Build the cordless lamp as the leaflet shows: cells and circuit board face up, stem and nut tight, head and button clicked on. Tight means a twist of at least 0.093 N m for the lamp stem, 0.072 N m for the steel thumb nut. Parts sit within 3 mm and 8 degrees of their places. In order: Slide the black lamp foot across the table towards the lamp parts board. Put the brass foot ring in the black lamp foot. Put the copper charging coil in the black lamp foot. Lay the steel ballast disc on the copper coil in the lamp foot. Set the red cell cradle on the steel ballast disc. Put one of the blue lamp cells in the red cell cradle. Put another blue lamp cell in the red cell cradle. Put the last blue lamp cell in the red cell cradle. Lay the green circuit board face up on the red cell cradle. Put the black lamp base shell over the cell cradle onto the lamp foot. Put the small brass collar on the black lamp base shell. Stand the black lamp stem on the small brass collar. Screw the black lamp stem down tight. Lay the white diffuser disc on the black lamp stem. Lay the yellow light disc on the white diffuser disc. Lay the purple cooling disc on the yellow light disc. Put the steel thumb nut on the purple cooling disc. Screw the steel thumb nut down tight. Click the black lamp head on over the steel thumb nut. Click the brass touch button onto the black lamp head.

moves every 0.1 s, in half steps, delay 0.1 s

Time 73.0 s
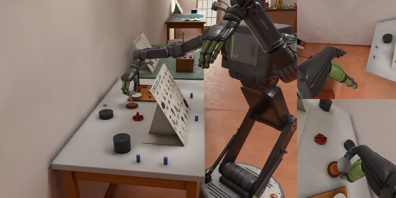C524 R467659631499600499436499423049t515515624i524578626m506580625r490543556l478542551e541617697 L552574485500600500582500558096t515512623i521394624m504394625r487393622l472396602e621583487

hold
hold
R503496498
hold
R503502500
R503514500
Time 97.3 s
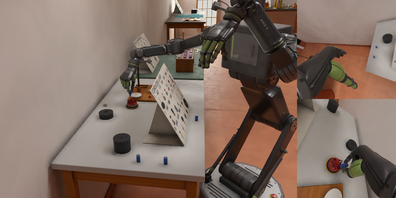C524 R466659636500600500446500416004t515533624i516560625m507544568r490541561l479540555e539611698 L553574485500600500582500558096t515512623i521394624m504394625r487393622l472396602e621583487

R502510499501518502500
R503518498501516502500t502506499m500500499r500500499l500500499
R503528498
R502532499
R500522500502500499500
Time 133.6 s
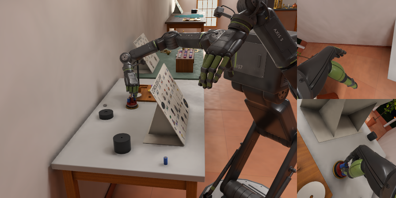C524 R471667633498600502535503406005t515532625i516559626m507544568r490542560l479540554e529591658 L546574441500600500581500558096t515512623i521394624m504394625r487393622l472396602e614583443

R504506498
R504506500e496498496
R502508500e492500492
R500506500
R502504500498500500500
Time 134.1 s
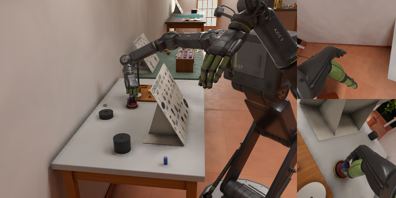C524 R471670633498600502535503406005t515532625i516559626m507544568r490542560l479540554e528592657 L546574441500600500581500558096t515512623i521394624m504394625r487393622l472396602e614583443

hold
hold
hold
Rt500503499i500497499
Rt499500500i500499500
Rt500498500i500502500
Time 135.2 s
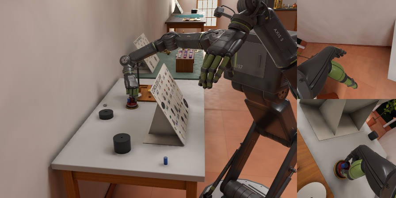C524 R471670633498600501535502406015t515525625i515567626m507544569r490541562l478540556e528592657 L546574441500600500581500558096t515512623i521394624m504394625r487393622l472396602e614583443

Rm500500503r500500502
Rm499500504r500500502
R504486498m499500505r500500502l500500501
R502464498l500500501
R504434494r500499501l500500501
R509410484500506500500m500500499r500499501
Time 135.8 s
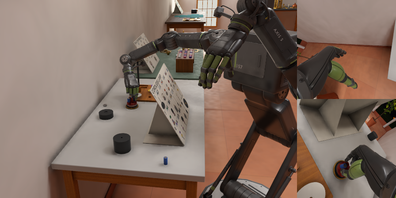C524 R471667633498600501535502406014t515526625i515568626m506543576r490541565l479539559e529591658 L546574441500600500581500558096t515512623i521394624m504394625r487393622l472396602e614583443

R515400467500512500500
R520406447500520500500
R521412433500526500500
R519412431500528500500
R519412431498528500500
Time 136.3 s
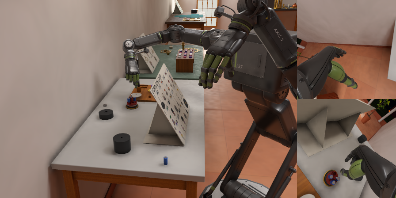C524 R475643623497600502522502402014t515526625i515568626m506543575r490540566l479539559e537583666 L546574441500600500581500558096t515512623i521394624m504394625r487393622l472396602e614583443

R521412433498528500500
R521412431498528500500
R519414431500528500500
R509424422500528500500
R496438412498530500500
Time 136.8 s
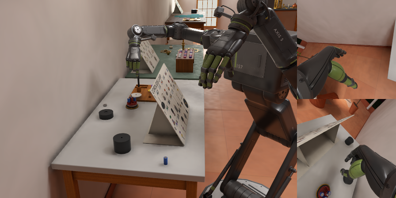C524 R479620604498600502496502400014t515526625i515568626m506543575r490540566l479539559e540581668 L546574441500600500581500558096t515512623i521394624m504394625r487393622l472396602e614583443

R482458403498530500500t500498500i500501500
R472476399500530500500
R467488396500530500500e437508437
R460494398498528500500e439504431
R465496396498528502500e445502428
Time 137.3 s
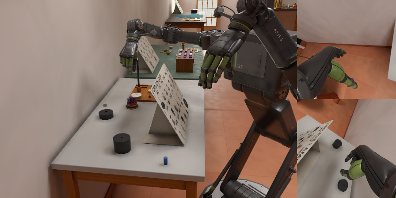C524 R473611579499600503469502405016t515525625i515568626m506543575r490540566l479539559e526584655 L546574440500600500581500558096t515512623i521394624m504394625r487393622l472396602e614583443

R475500395500528502500
R493500396500530502500
R509502396500530502500
R528502399500530502500
R546500402498530502500
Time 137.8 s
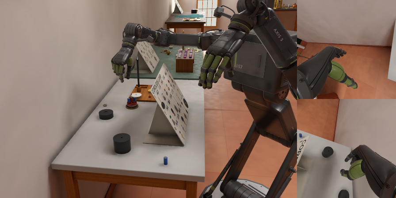C524 R468611551499600503445502416016t515524625i515568626m506543575r490540566l479539559e513584635 L546574440500600500581500558096t515512623i521394624m504394625r487393622l472396602e614583443

R560498407498530502500
R568498411500528500500e477490423
R570496413500528500500e482488415
R568494411498528500500e486488405
R566496413498526500500e492488400 Le500500498
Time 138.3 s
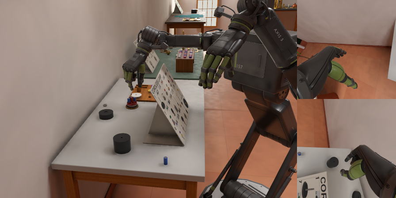C524 R483611526499600502425501434017t515524625i515568626m506543575r490540566l479539559e507583615 L546574440500600500581500558096t515512623i521394624m504394625r487393622l472396602e614583443

R568498415500526500500e501484392
R570498417500528500500
R570498417500528500500
R566512419498530500500
R557538426498532500500
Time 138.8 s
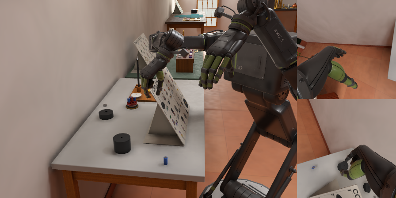C524 R501611502500600502411501455017t515524625i515568626m506543575r490540566l479539559e508579587 L546574440500600500581500558096t515512623i521394624m504394625r487393622l472396602e614583443

R545566444500534500500
R528590465500534500500
R513604485498532502500e520550463
R502608500498528502500e515552479
R498606504498526500500e517556481
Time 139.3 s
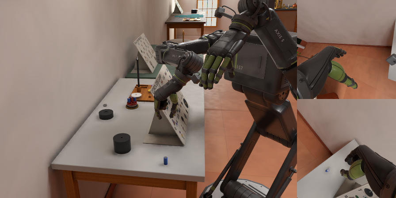C524 R511630488500600502401500484017t515524625i515568626m506543575r490540566l479539559e515588567 L546575440500600500581500558096t515512623i521394624m504394625r487393622l472396602e614583443

R500608502498526500500e521562481
R502604500498526500500e525558479
R502604502498526500500e527556479
R502588504500522500500
R500562504500516500500
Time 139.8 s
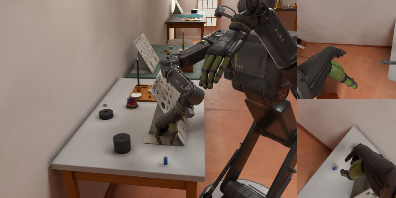C524 R510659488500600500400500508017t515524625i515568626m506543575r490540566l479539559e521603562 L546574440500600500581500558096t515512623i521394624m504394625r487393622l472396602e614583443

R498532506498510502500
R500512504
hold
hold
hold
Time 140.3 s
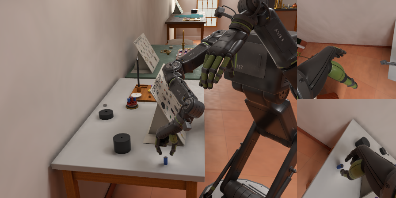C524 R510669489500600500401500516017t515524625i515568626m506543575r490540566l479539559e524609560 L546574440500600500581500558096t515512623i521394624m504394625r487393622l472396602e614583443

hold
hold
R500498506
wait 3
R500516500
R500532498
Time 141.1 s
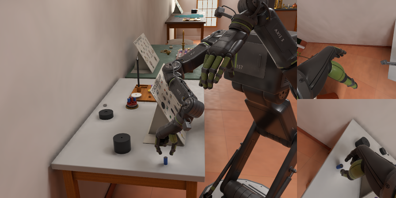C524 R510669489500600500401500516017t515524625i515568626m506543575r490540566l479539559e524609560 L546574440500600500581500558096t515512623i521394624m504394625r487393622l472396602e614583443

R500534500
R500526504
R500514504500500500500
hold
R502498502
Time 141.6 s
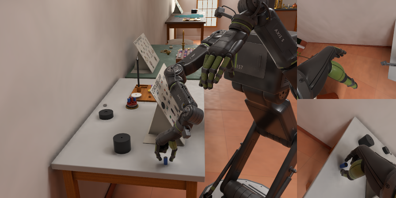C524 R510676489500600500401500516017t515524625i515568626m506543575r490540566l479539559e526612560 L546574440500600500581500558096t515512623i521394624m504394625r487393622l472396602e614583443

Rt500507500i500493500
hold
Rt500506500i500492500
Rt500506499i501492499
Rt500505500i501492500
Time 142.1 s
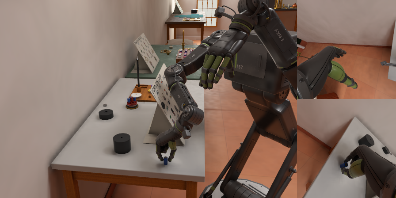C524 R510676489500600500401500516006t515531625i515561626m506543575r490540566l479539559e526612560 L546574440500600500581500558096t515512623i521394624m504394625r487393622l472396602e614583443

Rt500502499i500496499
Rt501506498i501493497m500500498r500500499l500501499
Rm500500497r500500497l500500498
Rt501509498i501492498m500500497l501500497
R502492502t501508499m500500497r500500497l501500497
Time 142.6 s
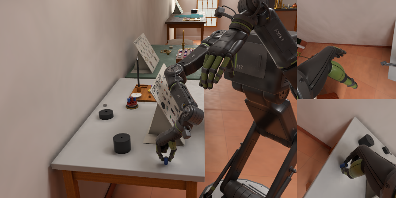C524 R510676489500600500401500516004t515531624i516558626m506543573r490540564l479539558e526612560 L546574440500600500581500558096t515512623i521394624m504394625r487393622l472396602e614583443

R502486502
R500480502m500500497r500501498
R500480504m500500497l500501499
R500486504
hold
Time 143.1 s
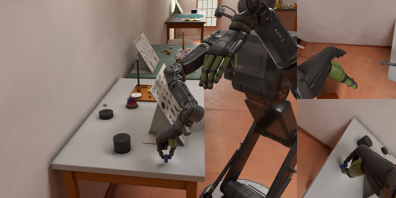C524 R510673489500600500401500516004t515532625i516558626m506544568r491541561l479540555e525611560 L546574440500600500581500558096t515512623i521394624m504394625r487393622l472396602e614583443

hold
R498464504500496500500e488476505
R494430506500490500500t501508498r499500499
R481408517500488498500
R471404531500488498500
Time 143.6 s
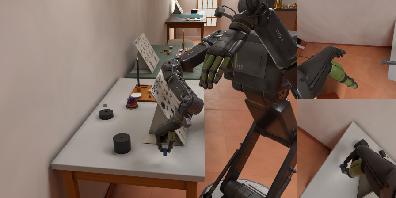C524 R509663489500600500401500512004t515532625i516558626m506543568r490541560l479540555e522607561 L546574440500600500581500558096t515512623i521394624m504394625r487393622l472396602e614583443

R454406540500492500500
R446416546500494500500e464450552
R442424549500494498500
R440424551
R438426553500496500500
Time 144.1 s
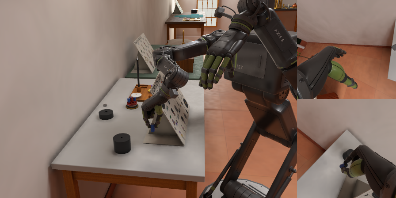C524 R496641500501600500400501505004t515532625i516558626m506543568r490541560l479540555e512594574 L546574440500600500581500558096t515512623i521394624m504394625r487393622l472396602e614583443

R439432557500496500500
R443446572500494500500
R450462586500492500500e484482585
R462484598500492500500e490490600
R471504603500490500500e495500606
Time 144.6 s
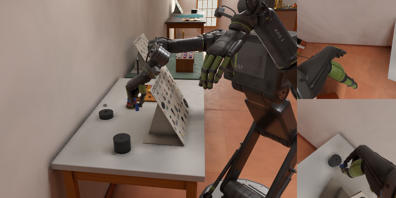C524 R481627519501600500400501499004t515532625i516558626m506543568r490541560l479540555e507587593 L546574440500600500581500558096t515512623i521394624m504394625r487393622l472396602e614583443

R481522605500490498500e505512610
R489528606502490498500e513516609
R491524602500490500500e521506607
R494534602500492500500e528508601
R493528602500492500500e536504600
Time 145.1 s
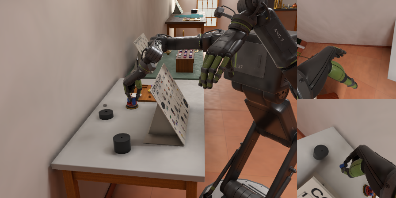C524 R476633547501600500401501490004t515532625i516558626m506543568r490541560l479540555e509589623 L546575440500600500581500558096t515512623i521394624m504394625r487393622l472396602e614583443

R493530604500490498500e544500598
R491528604500490498500
R493532602500490500500
R494530600500490500500
R494530600500492500500
